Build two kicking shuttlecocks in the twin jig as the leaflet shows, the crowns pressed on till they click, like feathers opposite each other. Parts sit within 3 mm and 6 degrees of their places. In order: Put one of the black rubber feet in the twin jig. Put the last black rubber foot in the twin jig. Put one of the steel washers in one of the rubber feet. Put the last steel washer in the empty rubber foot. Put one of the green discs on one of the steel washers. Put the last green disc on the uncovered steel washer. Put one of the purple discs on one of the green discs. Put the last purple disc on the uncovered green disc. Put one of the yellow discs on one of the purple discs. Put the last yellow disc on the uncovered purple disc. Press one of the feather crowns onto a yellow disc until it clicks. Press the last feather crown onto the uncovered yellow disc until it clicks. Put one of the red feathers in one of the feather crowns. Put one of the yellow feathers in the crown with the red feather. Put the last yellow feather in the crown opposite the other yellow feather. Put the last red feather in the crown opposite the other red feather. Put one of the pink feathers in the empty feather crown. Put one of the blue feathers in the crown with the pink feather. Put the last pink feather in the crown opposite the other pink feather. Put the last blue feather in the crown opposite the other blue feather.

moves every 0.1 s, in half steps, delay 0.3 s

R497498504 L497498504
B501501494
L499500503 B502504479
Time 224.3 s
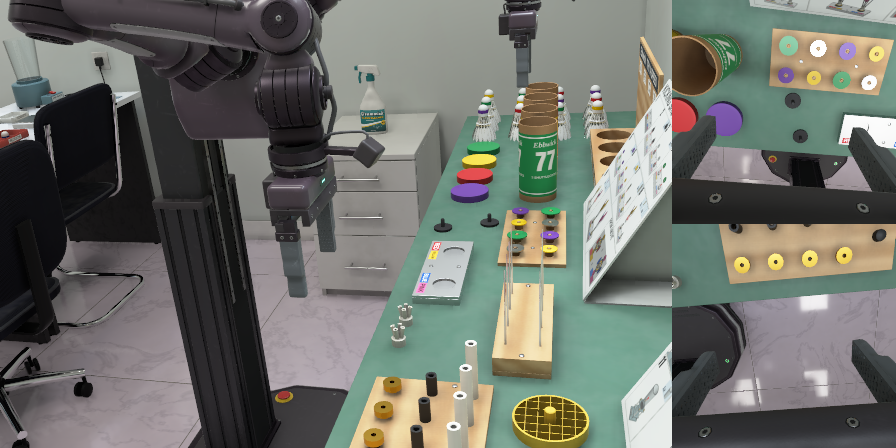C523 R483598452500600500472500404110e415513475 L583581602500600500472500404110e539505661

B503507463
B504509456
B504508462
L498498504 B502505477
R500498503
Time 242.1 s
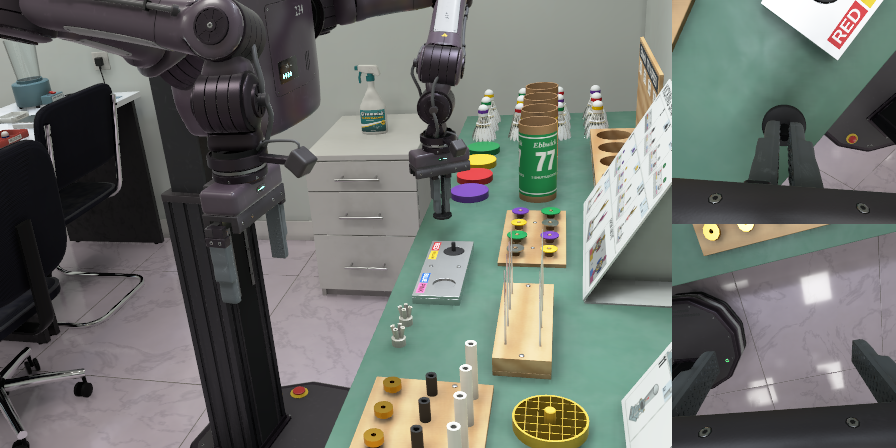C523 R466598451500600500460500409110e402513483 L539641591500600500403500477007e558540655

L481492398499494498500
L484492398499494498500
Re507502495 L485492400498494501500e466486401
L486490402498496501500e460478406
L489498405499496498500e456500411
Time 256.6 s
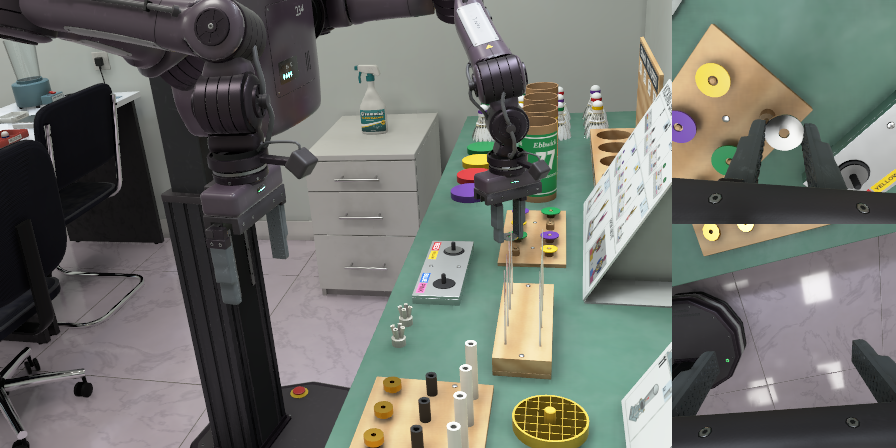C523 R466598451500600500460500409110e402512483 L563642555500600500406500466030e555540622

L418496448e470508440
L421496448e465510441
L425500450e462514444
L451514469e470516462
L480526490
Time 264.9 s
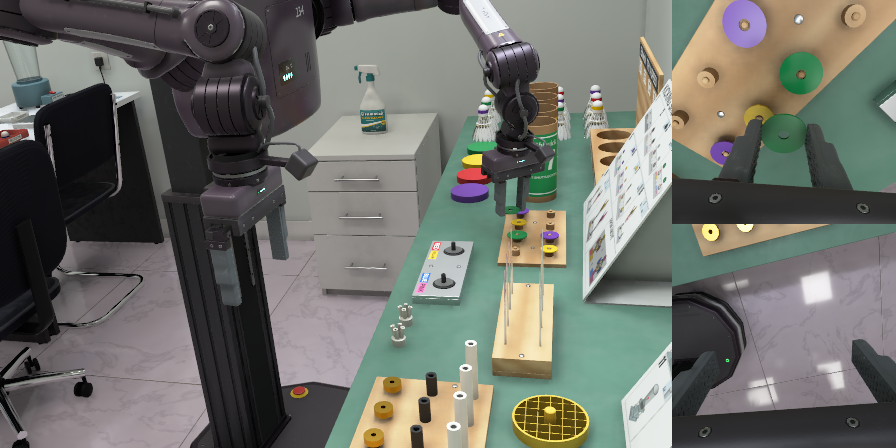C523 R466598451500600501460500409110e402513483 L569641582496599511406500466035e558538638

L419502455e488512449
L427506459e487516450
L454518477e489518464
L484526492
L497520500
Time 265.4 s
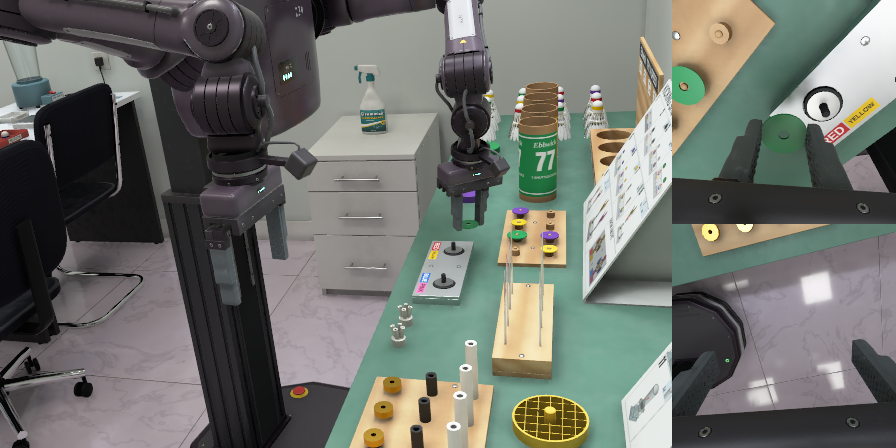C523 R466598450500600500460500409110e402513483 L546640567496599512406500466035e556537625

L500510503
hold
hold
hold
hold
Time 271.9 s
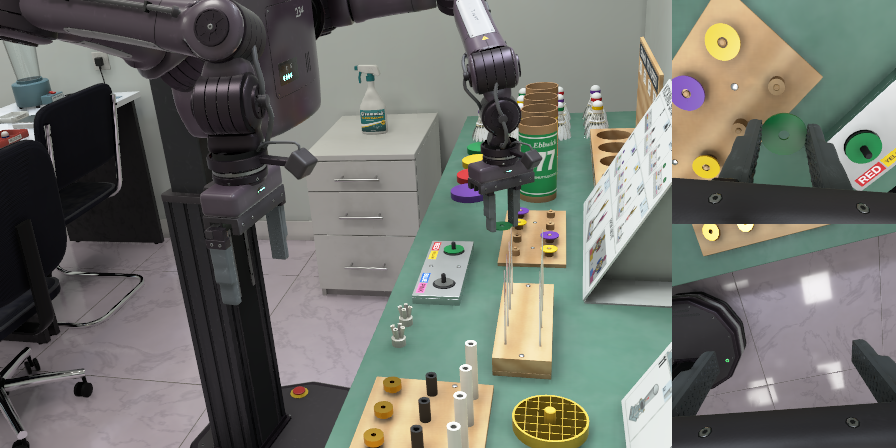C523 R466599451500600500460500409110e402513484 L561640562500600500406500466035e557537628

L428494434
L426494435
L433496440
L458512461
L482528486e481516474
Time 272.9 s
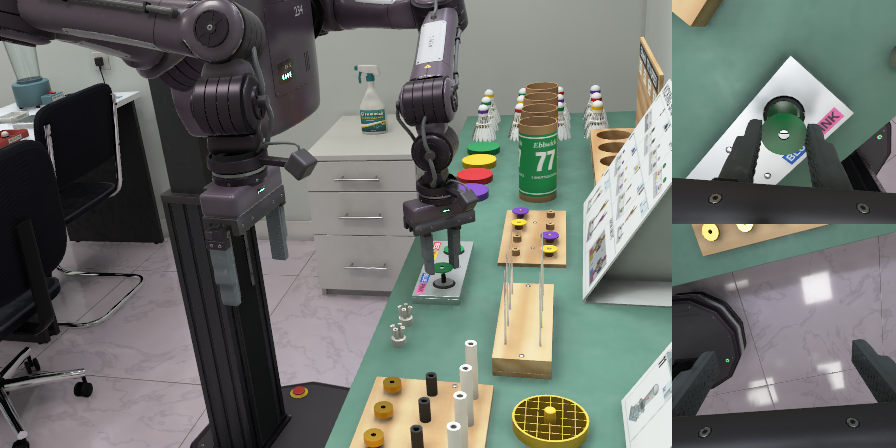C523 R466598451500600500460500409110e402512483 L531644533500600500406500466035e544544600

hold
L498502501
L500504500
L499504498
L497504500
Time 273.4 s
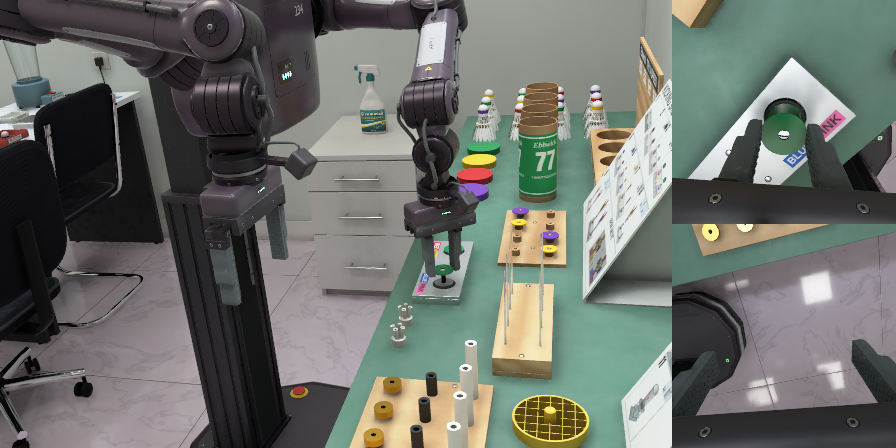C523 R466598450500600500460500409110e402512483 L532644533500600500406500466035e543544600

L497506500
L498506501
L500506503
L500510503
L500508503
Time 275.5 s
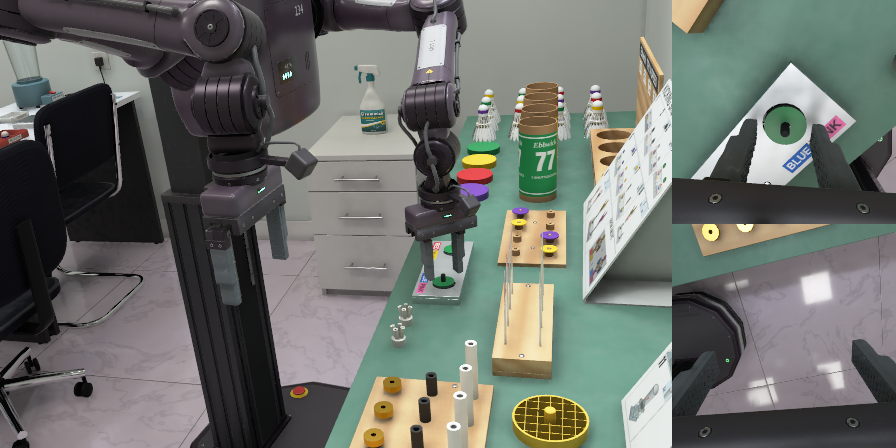C523 R466598450500600500460500409110e402512483 L532644532500600500406500466043e543544599

L583502554
L580500553
L581500558
L582502560500500500505
L581502558500500500496
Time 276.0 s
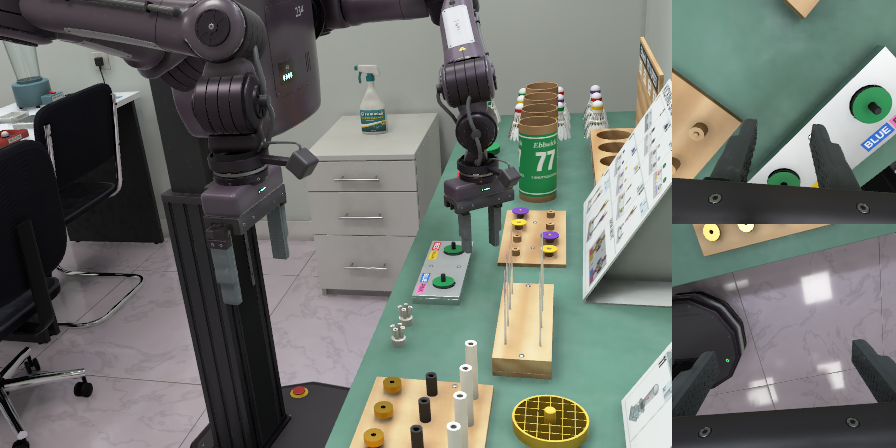C523 R466598451500600500460500409110e402513483 L552640545500600500406500466043e551539613

L581502555e511494529
L581502555e507494524
L576506551499500498507e506500518
L548518537e503510508
L518528519e500522497
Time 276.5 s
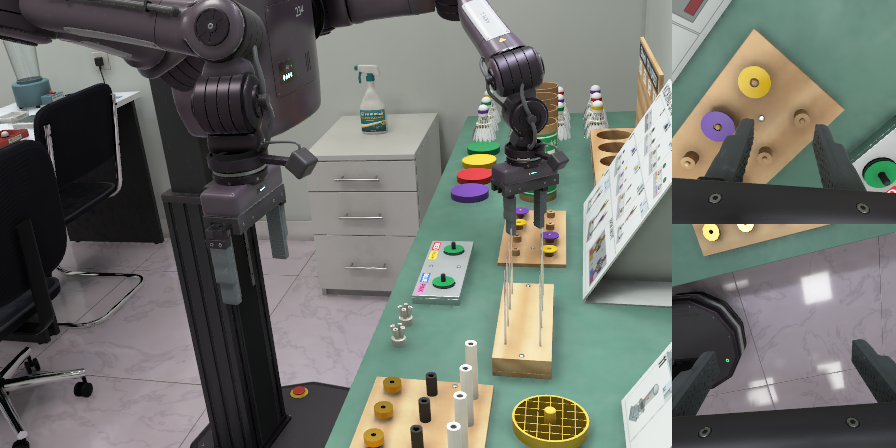C523 R466598451500600500460500409110e401512483 L575641560500600500406500466048e556538625

L503524508e499518491
L501510504e500508493
hold
hold
hold
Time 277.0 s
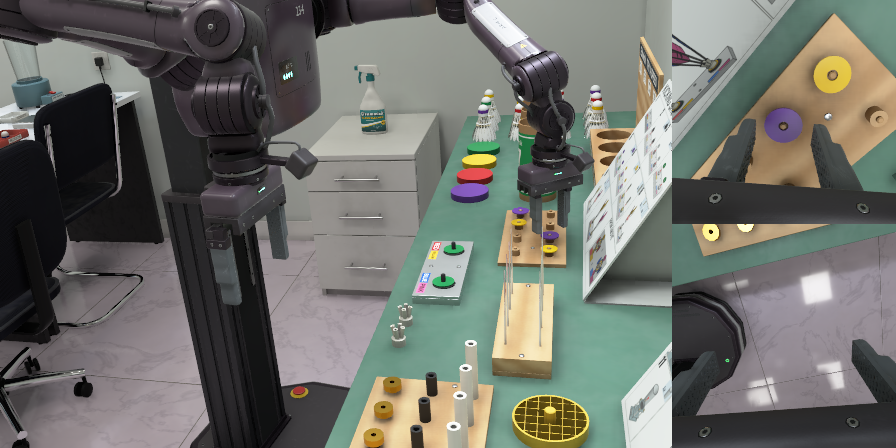C523 R466598451500600500460500409110e401513483 L587646568500600500406500466045e557541627

hold
hold
hold
L498510504
L498518504
L498516504
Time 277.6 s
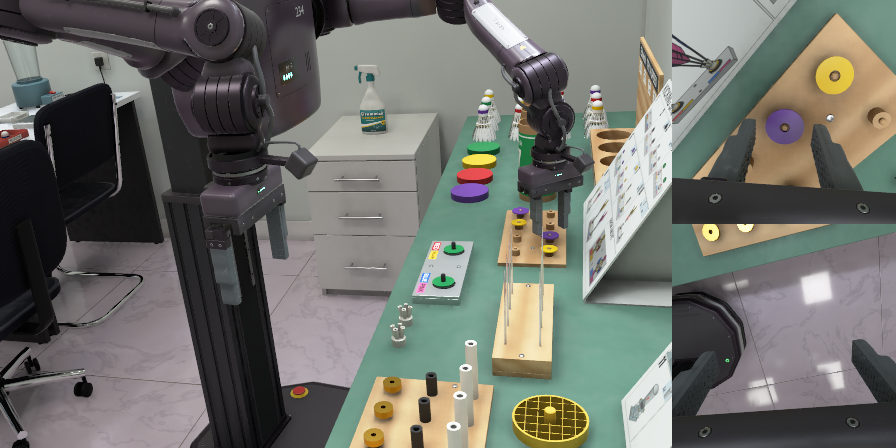C523 R466598451500600500460500409110e401513484 L587646568500600500406500466045e557541628

L498508504
L498502504
hold
L500500503500500500477
hold
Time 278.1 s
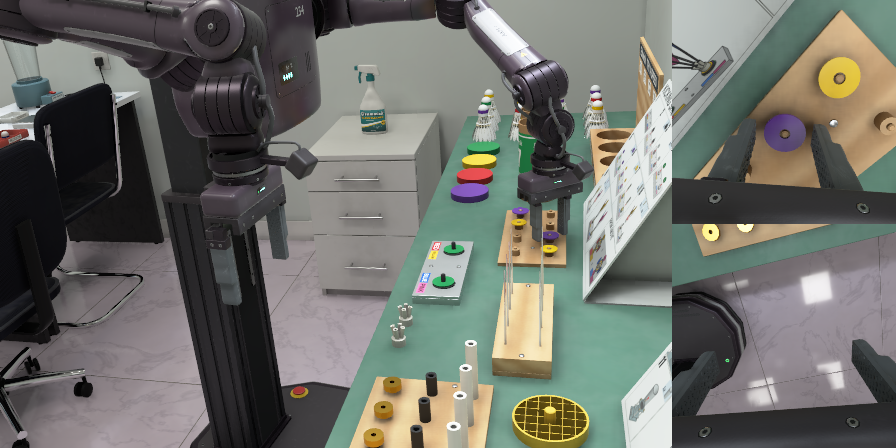C523 R466598451500600500460500409110e401513483 L587650569500600500406500466045e557543627

hold
hold
hold
hold
hold
hold
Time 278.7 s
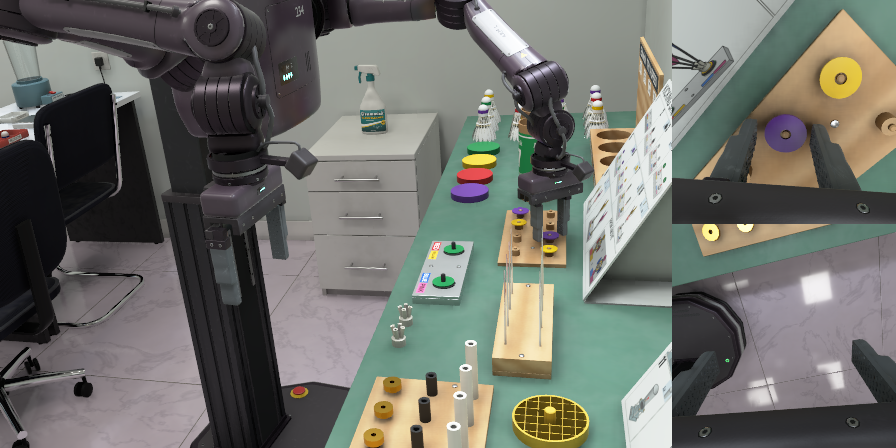C523 R466598450500600500460500409110e401513484 L587650569500600500406500466036e557543627

L498494504
L493472505
L484452502
L453454497
L418470492
L403486491e500490507
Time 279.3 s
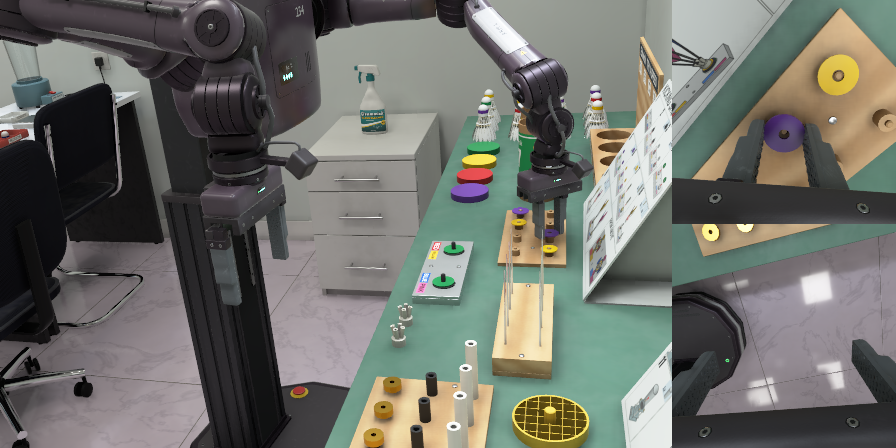C523 R466598450500600500460500409110e401513483 L586647569500600500406500466032e557542628

L400498490e498498494
L399500489e500502493
L399496489e498506487
L395496491e497508482
L402496494e495508476
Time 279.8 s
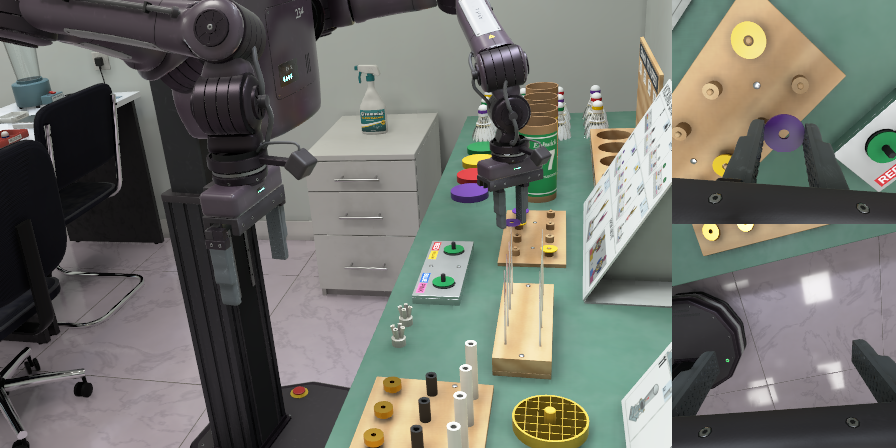C523 R466598451500600500460500409110e401513484 L566641566501600500406501466032e558537632

L437512498e496512481
Re504504495 L475526503e497518485
L495522503e500512493
L501514502
L500508503
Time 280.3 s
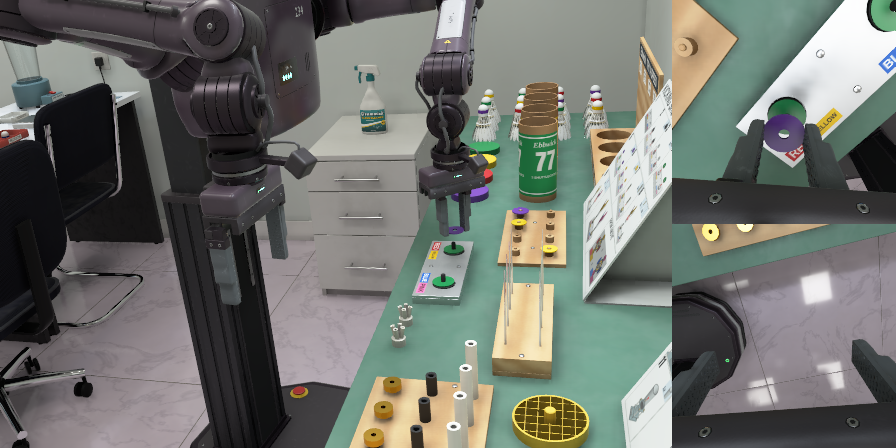C523 R466598451500600500460500409110e402513484 L541641564501600500406501466032e557539628

hold
hold
L500500503
L501504504
L501506504
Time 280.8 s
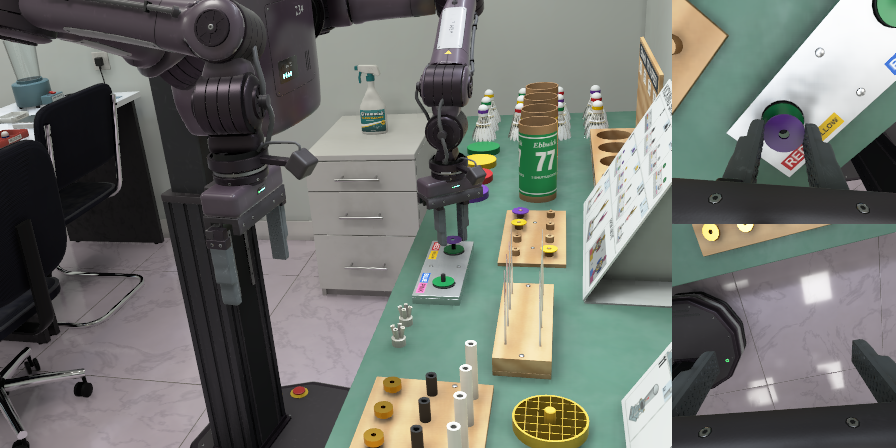C523 R466598451500600500460500409110e402512483 L540645564500600500406500466032e557541627

L502504503
L501504502
L500506503
L500508503
L498510501
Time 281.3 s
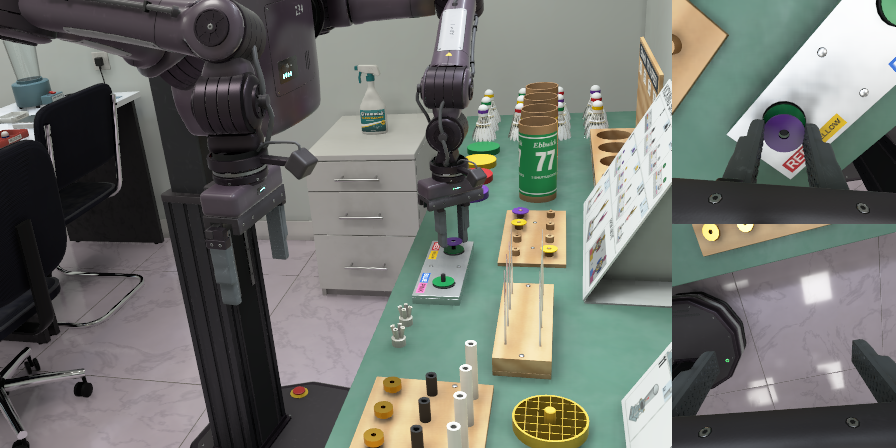C523 R466598451500600500460500409110e402512483 L541646564500600500406500466032e557541627

L498508501
hold
hold
hold
L500498503500500500514
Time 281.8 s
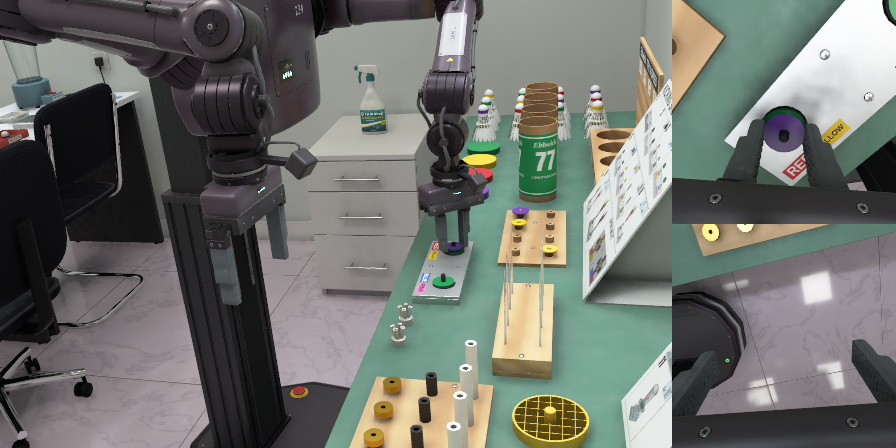C523 R466598451500600500460500409110e402512483 L541649564500600500406500466032e557543627

L500498503500500500508
hold
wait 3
L500486503
L501462504
L516452516
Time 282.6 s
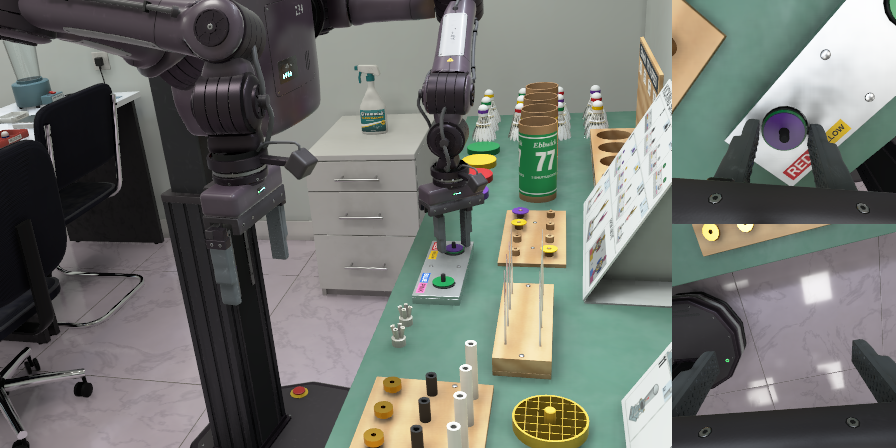C523 R466598451500600500460500409110e402512483 L541648564500600500406500466040e557543627

L542460541
L556476558500500500505
L561494565e505482558
L562504566
L568504567
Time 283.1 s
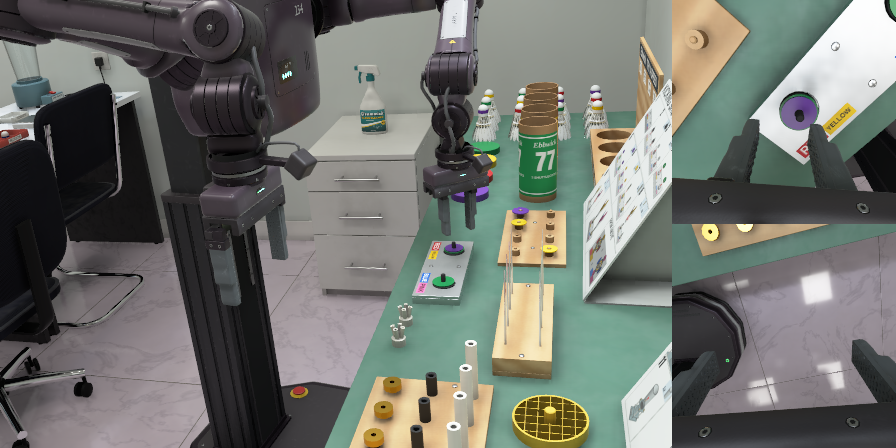C523 R466599450500600500460500409110e402512483 L545640568500600500406500466040e558538633

L573504568
L572506569
L569508569e495496541
L568506567500498500500e494494536
L553512553
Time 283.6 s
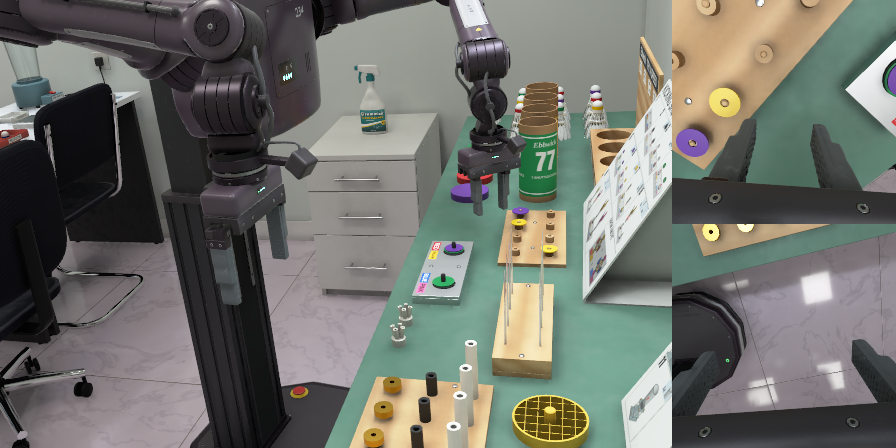C523 R466598451500600500460500409110e401513483 L564640586500600500406500466045e558535651

L528524532500500500500
L510526515
L503516505
L500506503
hold
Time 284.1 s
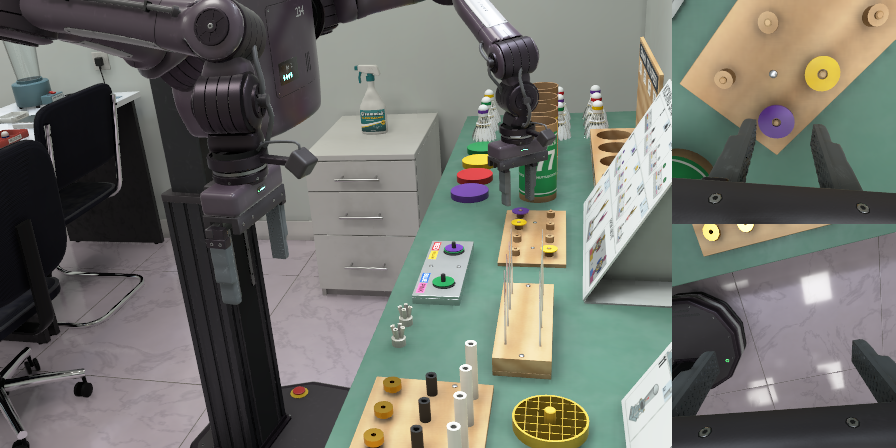C523 R466598451500600500460500409110e401513483 L580644601500600500406500466045e557536660

hold
L502510503
L505520504
L502518503
L501510504
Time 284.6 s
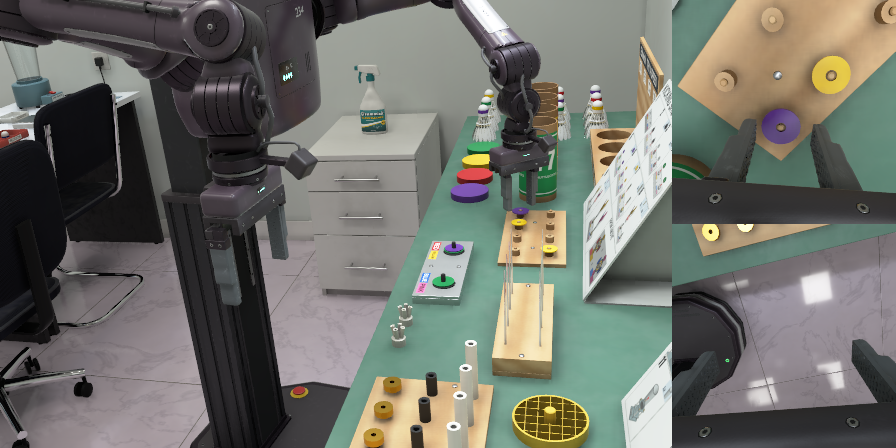C523 R466598451500600500460500409110e401513483 L580646601500600500406500466045e557537660

hold
hold
L498498501500500500478
hold
hold
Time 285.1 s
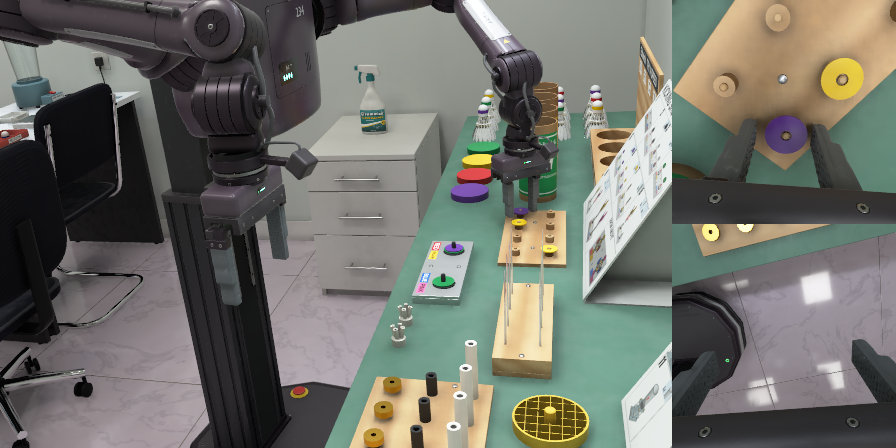C523 R466598451500600500460500409110e401513483 L581650602500600500406500466045e558539659

hold
hold
hold
L498494501
L496472498
L492452489
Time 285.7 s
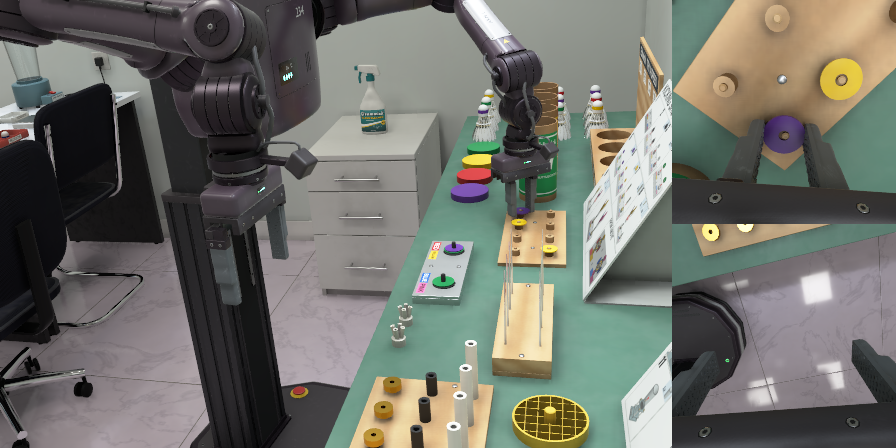C523 R466598451500600500460500409110e401513483 L581650602500600500406500466032e558539659

L474456460e503478473
L454472432e507488448
L442486419e508500435
L436492418e506506432
L436494420e502506430
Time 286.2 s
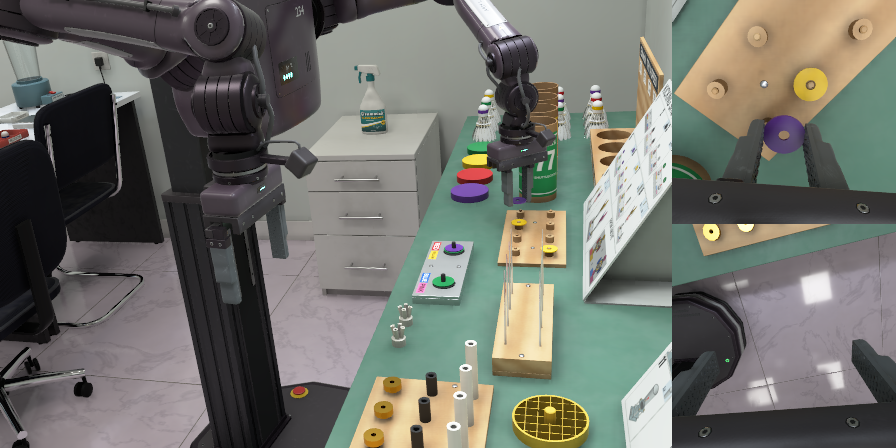C523 R466598451500600500460500409110e402513483 L577642595500600500406500466032e558535658

L437496422
L439496421
L439496418
L436500418e485510417
L435502419e480508416
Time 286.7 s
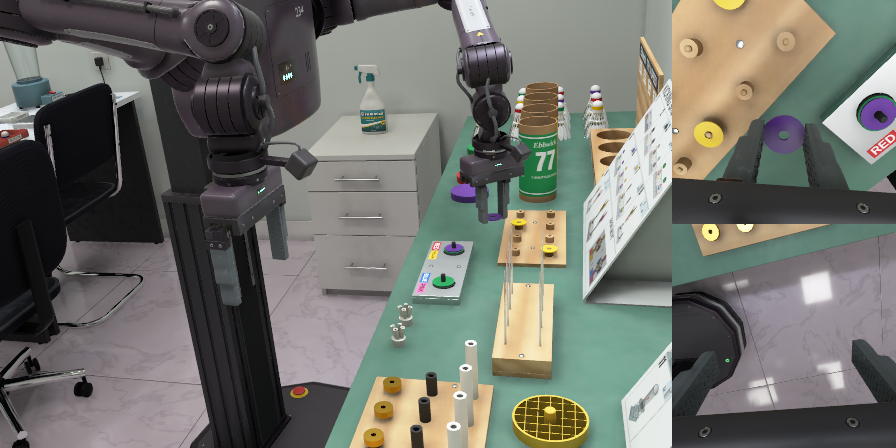C523 R466598451500600500460500409110e401513483 L560640571500600500406500466032e558536639

L434500417
L435498416
L436496418
L441500424
L461514449
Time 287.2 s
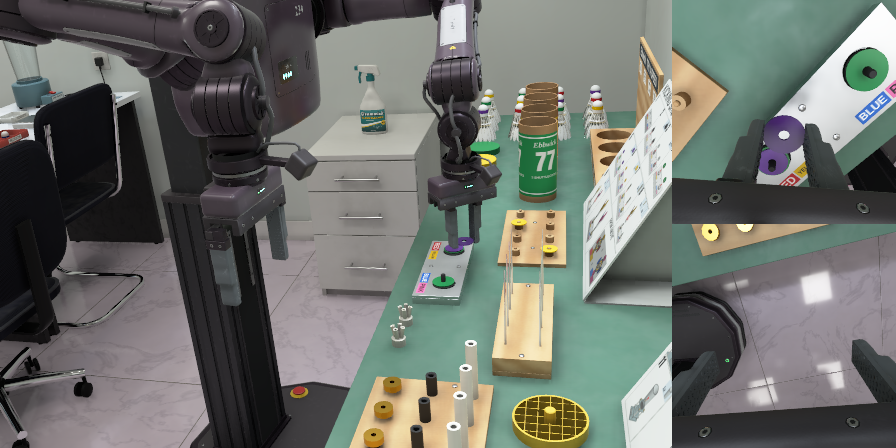C523 R466599450500600500460500409110e402513483 L542640548500600501406500466032e553540616

L481528477
L494524495497500500500
L501510502
hold
L500500503
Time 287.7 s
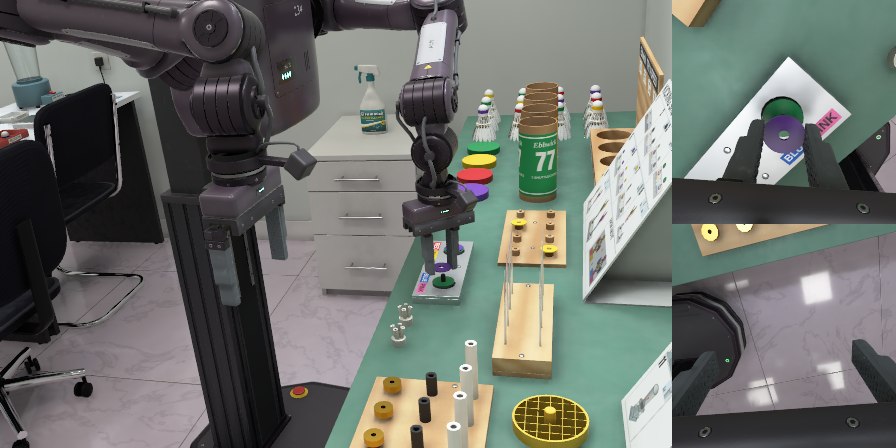C523 R466598450500600500459500409110e401513483 L531644533500600500406500466032e543545600

hold
hold
hold
L501500504
L502502503e496498491
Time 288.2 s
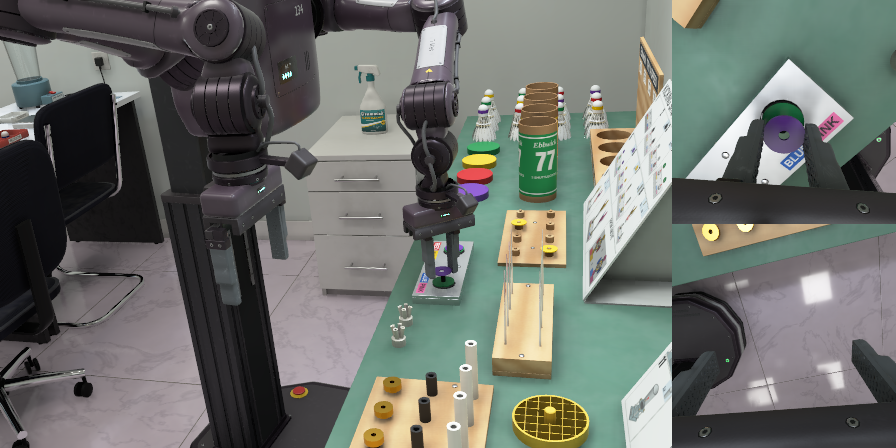C523 R466598450500600500460500409110e402513483 L531645533500600500406500466032e543546600

L501504502e495500489
L502502499e495502489
L498504501
L498506504
L498508504
L498506504
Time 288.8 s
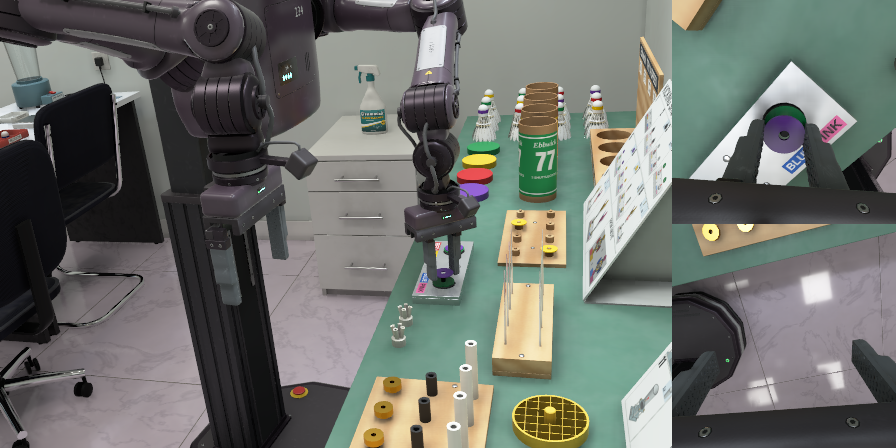C523 R466598451500600500460500409110e401513483 L532646532500600500406500465032e543545599

hold
L500500503
hold
hold
L500498503500500500514
